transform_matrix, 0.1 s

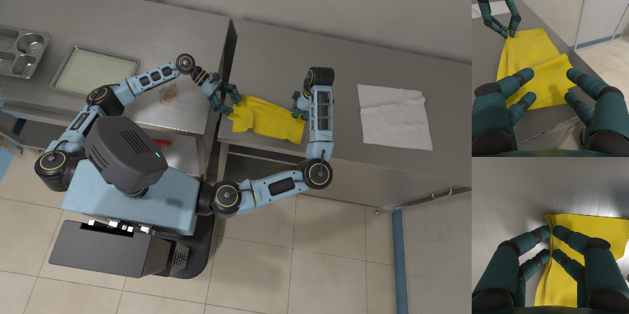R 487 -463 925, -1 0 -100, -100 2 1, 0, tips 19 -6 130, 19 10 130, -19 9 131, -19 -7 131. L 454 -205 946, -36 -86 -37, -92 39 -2, 39, tips 19 28 131, 19 -28 131, -19 -28 131, -19 28 132. Camera -83 -220 1822, 36 -3 -93, 16 -98 9
right matrix: -0.024 -1.000 -0.007 0.487 -1.000 0.024 0.002 -0.463 -0.002 0.007 -1.000 0.925; gripper: 0.000; thumb: 0.019 -0.006 0.130; index: 0.019 0.010 0.130; middle: -0.019 0.009 0.131; ring: -0.019 -0.007 0.131
left matrix: -0.164 -0.920 -0.356 0.454 -0.336 0.392 -0.856 -0.205 0.927 -0.021 -0.373 0.946; gripper: 0.039; thumb: 0.019 0.028 0.131; index: 0.019 -0.028 0.131; middle: -0.019 -0.028 0.131; ring: -0.019 0.028 0.132

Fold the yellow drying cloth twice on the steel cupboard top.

right matrix: -0.024 -1.000 -0.007 0.487 -1.000 0.024 0.002 -0.463 -0.002 0.007 -1.000 0.924; thumb: 0.019 0.013 0.120; index: 0.019 -0.017 0.115; middle: -0.019 -0.020 0.112; ring: -0.019 0.022 0.112
left matrix: -0.149 -0.920 -0.363 0.455 -0.345 0.392 -0.853 -0.212 0.927 -0.002 -0.375 0.935; index: 0.019 -0.027 0.131
